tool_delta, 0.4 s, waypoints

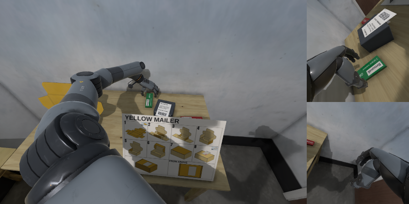R 516 322 115, 4 100 8, 48 -9 87, 57, tips 17 10 123, 27 83 124, 6 84 125, -16 83 121. L -30 610 670, 1 99 12, -100 0 6, 75, tips 17 0 124, 28 -92 125, 6 -93 125, -17 -92 121. Base. Head 43 46. Camera 674, 0 72 70, 100 0 0

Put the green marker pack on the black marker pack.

R500501500500500500499t500500500i500500500m500500500r500500500 L507498545500500498500t500500500i500500500m500500500r500500500 B500500500 E500500
